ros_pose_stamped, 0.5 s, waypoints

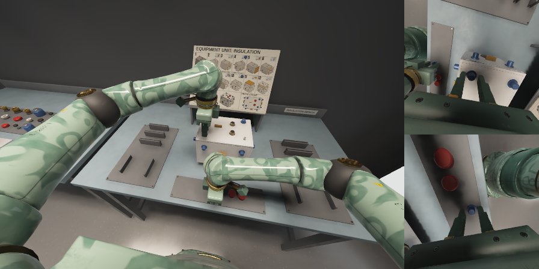R 334 2 25, 0 0 -100, -100 -1 0, 28. L 507 70 206, 0 1 -100, 100 1 0, 28. Base. Camera 128 14 573, 69 12 -71, 18 -98 0
right_pose: {position: {x: 0.3336, y: 0.0022, z: 0.0250}, orientation: {x: 0.710, y: -0.705, z: 0.000, w: 0.001}}
right_gripper: {position: 0.0280}
left_pose: {position: {x: 0.5071, y: 0.0701, z: 0.2061}, orientation: {x: -0.705, y: -0.710, z: -0.004, w: 0.004}}
left_gripper: {position: 0.0278}
base: {forward: 0.0000, left: 0.0000, turn_left: 0.000}

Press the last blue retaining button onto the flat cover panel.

right_pose: {position: {x: 0.3340, y: 0.0025, z: 0.0190}, orientation: {x: 0.709, y: -0.705, z: 0.000, w: -0.001}}
left_pose: {position: {x: 0.5068, y: 0.0700, z: 0.2267}, orientation: {x: -0.704, y: -0.710, z: -0.005, w: 0.003}}
base: {forward: -0.0001, left: 0.0000, turn_left: 0.000}
